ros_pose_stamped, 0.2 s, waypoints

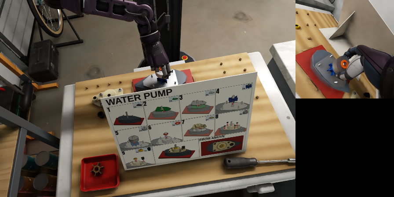R 449 -201 139, 0 -2 -100, 100 4 0, 46, tips 13 10 104, 21 68 105, 6 69 105, -8 35 47, -18 35 43. Base. Camera 850 -339 737, -46 7 -88, 35 93 -11
pose: {position: {x: 0.4486, y: -0.2008, z: 0.1389}, orientation: {x: 0.693, y: 0.721, z: -0.007, w: 0.007}}
gripper: {position: 0.0456}
thumb: {thumb_x: 0.0130, thumb_y: 0.0103, thumb_z: 0.1045}
index: {index_x: 0.0207, index_y: 0.0684, index_z: 0.1051}
middle: {middle_x: 0.0057, middle_y: 0.0688, middle_z: 0.1053}
ring: {ring_x: -0.0081, ring_y: 0.0354, ring_z: 0.0469}
little: {little_x: -0.0183, little_y: 0.0349, little_z: 0.0426}
base: {forward: 0.0000, left: 0.0000, turn_left: 0.000}

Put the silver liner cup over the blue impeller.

pose: {position: {x: 0.4483, y: -0.2006, z: 0.1355}, orientation: {x: 0.693, y: 0.721, z: -0.007, w: 0.007}}
gripper: {position: 0.0309}
thumb: {thumb_x: 0.0137, thumb_y: 0.0261, thumb_z: 0.1017}
index: {index_x: 0.0198, index_y: 0.0604, index_z: 0.1044}
middle: {middle_x: 0.0055, middle_y: 0.0614, middle_z: 0.1032}
ring: {ring_x: -0.0082, ring_y: 0.0347, ring_z: 0.0474}
little: {little_x: -0.0181, little_y: 0.0350, little_z: 0.0426}
base: {forward: 0.0000, left: 0.0002, turn_left: 0.000}
